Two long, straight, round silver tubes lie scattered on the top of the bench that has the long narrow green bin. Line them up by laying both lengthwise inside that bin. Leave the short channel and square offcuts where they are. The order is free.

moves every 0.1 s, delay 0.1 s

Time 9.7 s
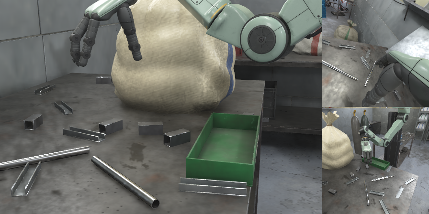C516 R471532476500600500412500452115t519487648i527625649m505626650r484626645e557520458

hold
Rm500498500
Ri497500500m500477498r500488501
Ri495500500m501448482r500451492
Ri493500499m502435455r502430465
Rm502452449r503439438
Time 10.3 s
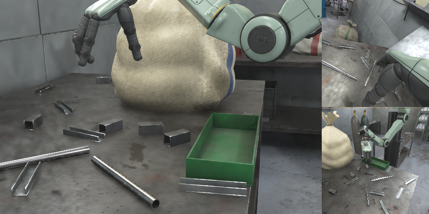C516 R471532476500600500412500452092t519487648i522624649m506573631r483577636e557520458

Rm502479463r504471444
Rm501495485
Rm501498492
Ri500501500m500500495
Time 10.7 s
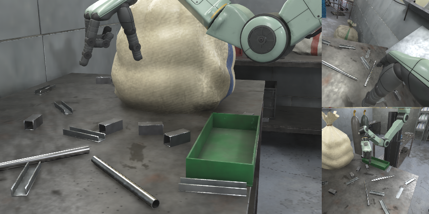C516 R471532477500600500412500452080t520487647i520621650m508552594r487548581e557520458

R501503496t500503501i500497500m500500496r500500499
R503508490501500500500t500507501i500494500
R506516481503499502500t500510501i500491500
R509523471505498503500t500511500i500490500
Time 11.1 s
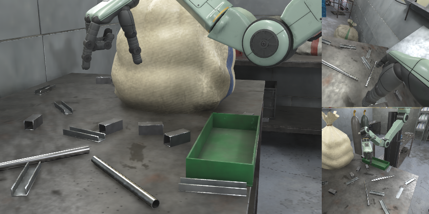C516 R471534474499600501413500452073t520492649i520616650m508552590r487548580e558522457

R511528465508498504500t500510500i500490500
R511531461509498505500t500511500i500489500
R512534459509497505500t500511500i500489500
R513534460509497505500t500511500i500489500
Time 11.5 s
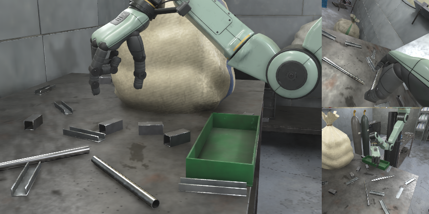C516 R476547459492599513414500449053t520505649i520602650m508552590r487548580e567536444

R512534461510497505500t500511500i500489500
R511535461510498505500t500510500i500489500
R509537467509498504500t500510500i500495500
R506539476508497504500t500510500i500495500
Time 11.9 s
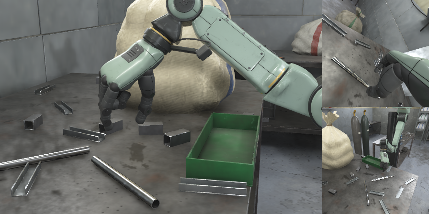C516 R481564441483594528416502445031t520520649i520588650m508552590r487548580e586550427

R502538487505498503500t500502499i500495499
R499533497502499502500t501512498i502483497m500500497r500500497
R498524503t499500500i500499500m500501500r499500500
R497516504t500499501i499502501m500500501r500500501
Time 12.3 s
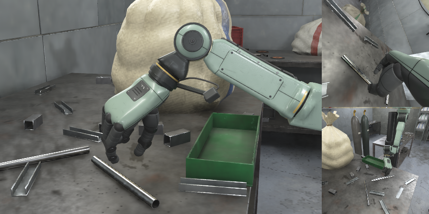C516 R481578438480592533417502444018t520528648i521578649m508552588r487548578e593553423

R498509502t499498501i498507501
hold
Rt500502500
hold
hold
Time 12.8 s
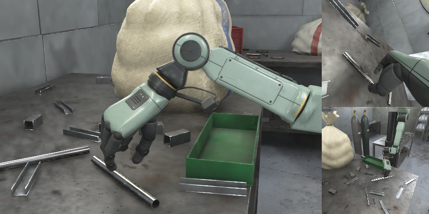C516 R481581439480592532417502444022t519527649i520584650m508552590r487548580e594553424

R500501501
R500504501
R501506500
R501506500
R500505501
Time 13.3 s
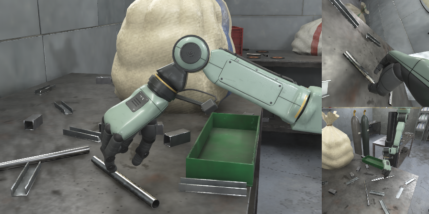C516 R481583439480592532417501444021t519527649i520584650m508552590r487548580e595554423

R500505501
R500506501
R500506501
R500505501
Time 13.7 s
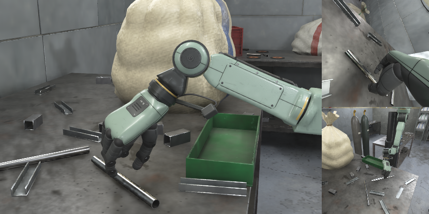C516 R481585439480592532417502444021t519527649i520584650m508552590r487548580e595554423

R500505500
R500505500
R500505500
R500506500
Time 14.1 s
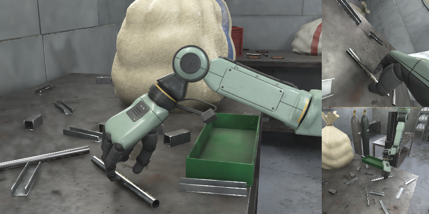C516 R481587440480592532417502444021t519527649i520584650m508552590r487548580e596554423

R500506500
R500505500
R500505500
R501507500i500501501
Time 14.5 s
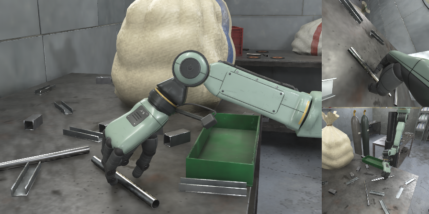C516 R480589440479592532417501444021t519527649i520584649m508552590r487548580e596554423

R500500500
hold
Ri500501500
hold
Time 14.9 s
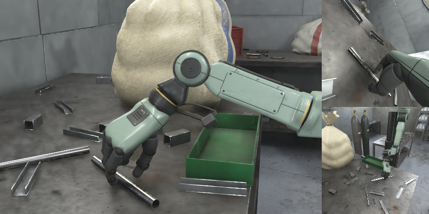C516 R480589440479592532417501444021t519527649i520584650m508552590r487548580e596554423

hold
hold
Rt500503500i500497500
R501500500t500505500i500495500
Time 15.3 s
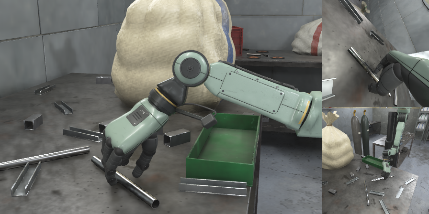C516 R480589440479592532417501444021t519528649i520584650m508552590r487548580e596554423

Rt500505500
Rt500505500i501494500
Rt500504500i500499500
Rt500504500
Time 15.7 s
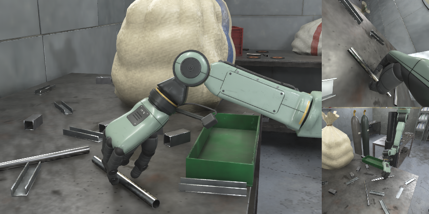C516 R481589440479592532417501444013t520534649i520580650m508552590r487548580e596554423

Rt500504500
Rt500504500
Rt500504500
Rt500504500
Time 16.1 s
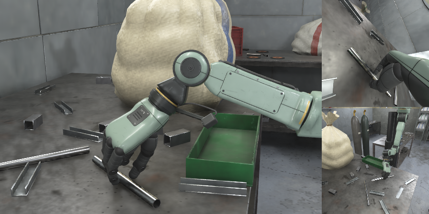C516 R481589440480592532417501444008t520539649i520581650m508552590r487548580e596554423

Rt500504500
Rt500504500
Rt500504500
Rt500504500
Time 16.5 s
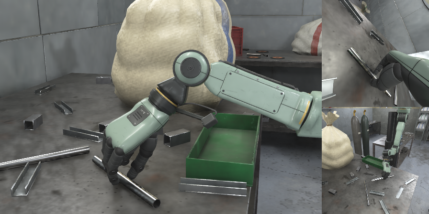C516 R481589440480592532417501444004t520543649i520581650m508552590r487548580e596554423

Rt500504500
Rt500502499i501496499
Rt501508497i502489498m500500497r500500497
Rt501515494i503482495m500499496r500500496
Rt501512495i502486496
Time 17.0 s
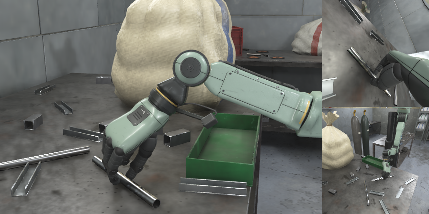C516 R481589440479592532417501444001t520546648i521579650m508552588r487548579e596554423

Rt500506498i501492498m500500496r500500496
R500500500m500500496
Rm500500496r500500497
Rt501508498m500500496r500500497
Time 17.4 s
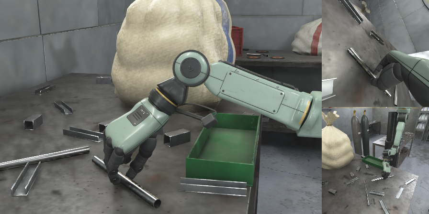C516 R481589440480592532417501444001t520545648i521579650m508552583r487548574e596554423

R500497500
R500491500m500500496r500501497
R500482500
R500474500m500501497r500501497
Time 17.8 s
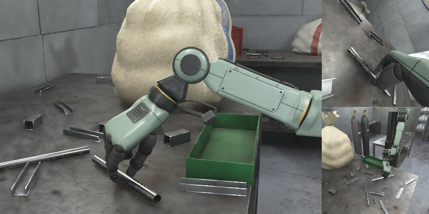C516 R481587440480592532417502444001t520545648i521579650m508552579r487549571e596554423

R503467502500503500500t501509497i501491498r500501498
R509462507500508501500t501511496i501489497m500502498
R518466513500512502500t501513495i501487496r499502499
R529479520500515503500t501515495i502485496
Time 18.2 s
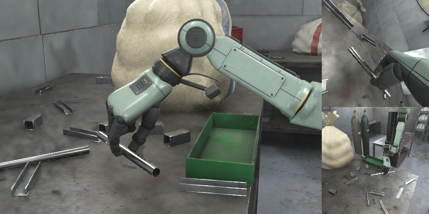C516 R485570443481592534412500453001t520546648i520579650m508554576r487551568e595554424

R537491525500517504500t502516494i503483495
R539497527500518504500t502517494i503483495
R539499527500518503500
R538500527500518503500
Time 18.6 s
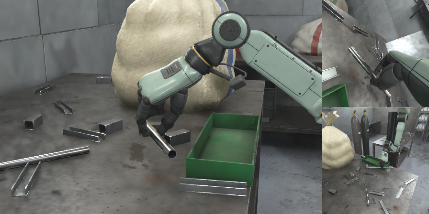C516 R499568453484591537404494474001t520546648i521578650m508554576r486552568e606556422

R538500528500518503500
R539500528500518503500
R539500527500518504500
R539500527501518504500
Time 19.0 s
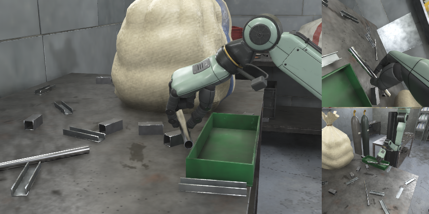C516 R516568465490591540401489500001t520546648i521578650m508554576r486552568e620558419

R538501527501517503500
R536502526500516502500
R531504523500513502500
R525508519501508501500
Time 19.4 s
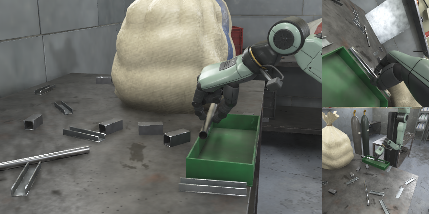C516 R534569478495591541405483526001t520546648i521578650m508554576r486552568e633558412

R518511513
R510512507
R504509502
R501504500500501500500
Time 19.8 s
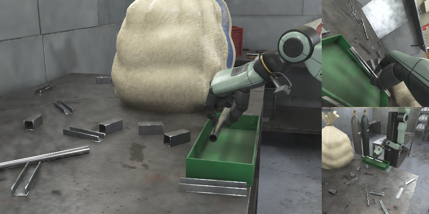C516 R539573482496591542406483529001t520546648i521578650m508554576r486552568e637557409

hold
hold
R499505500
R498512500
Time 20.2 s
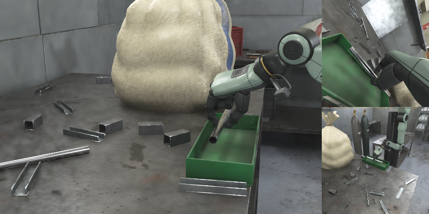C516 R539574482496591541406483530001t520546648i521578650m508554576r486552568e637557409

R496519500
R496522501
R496520501
R497516500
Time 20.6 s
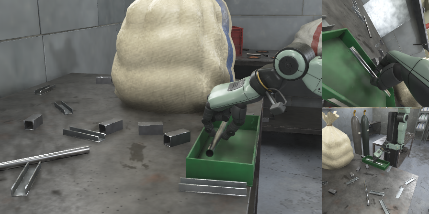C516 R537583482497591541406483530001t520546648i521578650m508554576r486552568e638557408

R498511500
R499508500t502513496i502487497
R500504500t500504499i500495499
Rt500499500i500501500
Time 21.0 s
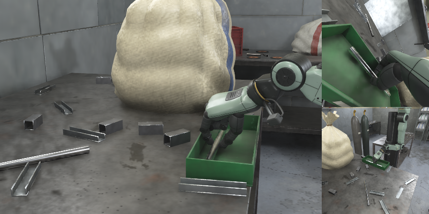C516 R536587482497591541406483530002t520546648i521579650m508554576r486552568e639557408

R500500500
Ri500501500
Rt500499500i500501500
Rt500497500i500503500
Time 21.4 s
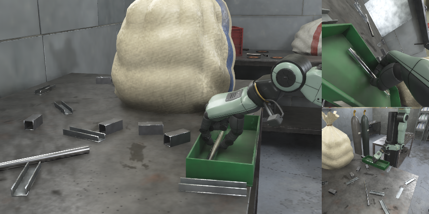C516 R536587482496591542406483530003t520544648i521580650m508554576r486552568e639557408

Ri500502500
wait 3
Rt500501500
R500499500i499502500
hold
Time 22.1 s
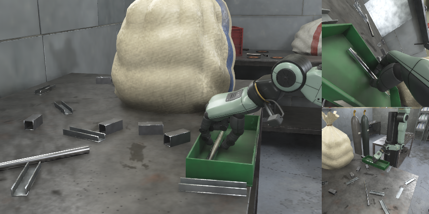C516 R536587482496591541406483530006t520542648i521581650m508554576r486552568e639557408

hold
hold
R500492499
R500481499t500499500i500503500
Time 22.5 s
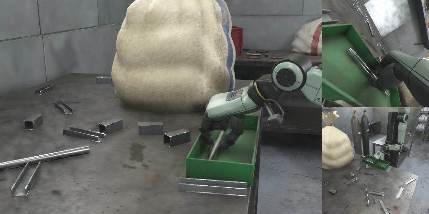C516 R536587482496591541406483529006t520543648i520582650m508554576r486552568e639557408

R499469499t500491500i500505500m500499505r500498504
R494462498499500500500t500488500i500504500m500499507r500499506
R477468497496503502500t500489500i500502500m500500507r500499506
R460480497493506503500t499494500i499499500m500500507r500499507
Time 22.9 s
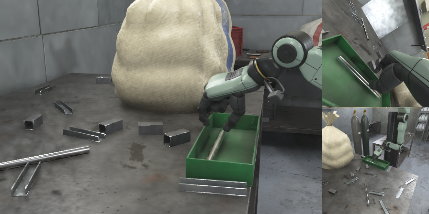C516 R532572481495592540407482531019t520532648i520587650m508553582r486550573e632558413

R450491498490508504500i500498500m500500506
R447497497488510506500t500499500i500497500m500499505r501499505
R447500497487510507500i500497500m500500502
R448501497487510507500m500500502
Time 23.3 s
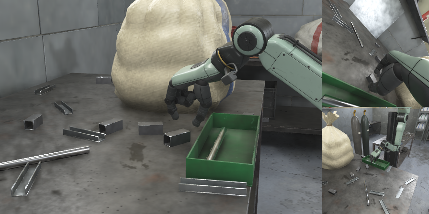C516 R512570479494596526413482545019t520530648i520585650m508552588r486549579e617558421

R448501497488511508500
R448501497488511508500
R448501497487510507500
R447501497487510507500
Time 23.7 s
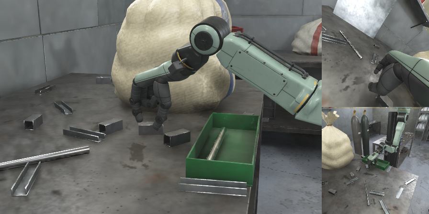C516 R486571477486599507425485564019t520530648i520584650m508552589r487549580e594553429

R448502497488511508500
R449502497488511508500
R449502496487510508500
R448502496488510508500
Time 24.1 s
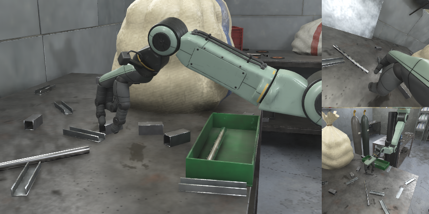C516 R462571474476597490437492578019t520530648i520584650m508552589r487549580e577545433

R448502497488511508500
R450503497489510507500
R455507497492507505500
R461511496495505504500
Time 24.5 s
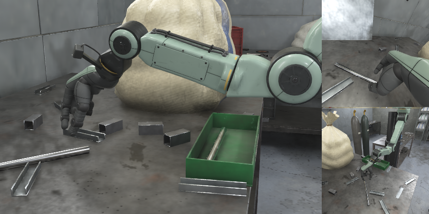C516 R440573472466592479449501586019t520530648i520584650m508552589r487549580e560533436

R470517495
R480522496
R489522497
R496517498
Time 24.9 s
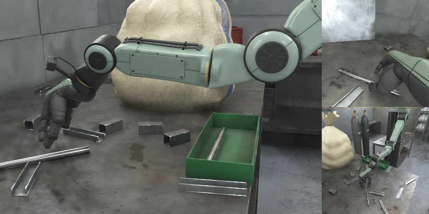C516 R430580470464591477451502587019t520530648i520584650m508552589r487549580e553526436

R499510500
R500504500500500501500
hold
hold
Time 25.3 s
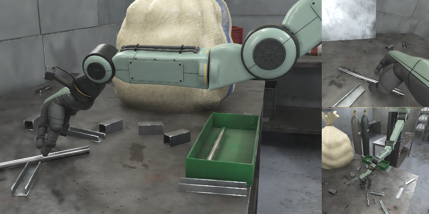C516 R429584470463590478451502587019t520530648i520584650m508552589r487549580e552525436

hold
R500501500
R500504501
R500505501
R500506501
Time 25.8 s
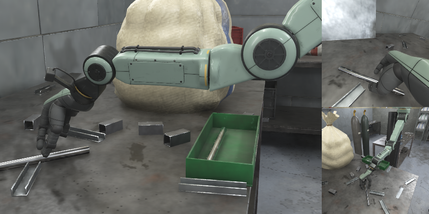C516 R429584470463590478451502587019t520530648i520584650m508552589r487549580e551524436

R500505500
R500506500
R500505500
R500505500
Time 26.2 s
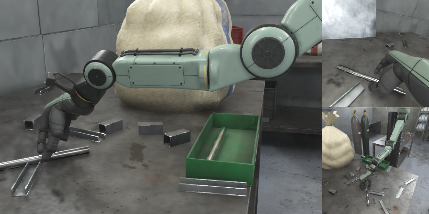C516 R429587470463590478451502587019t520530648i520584650m508552589r487549580e551524436

R501506500
R500506500
R500505500
R501506499
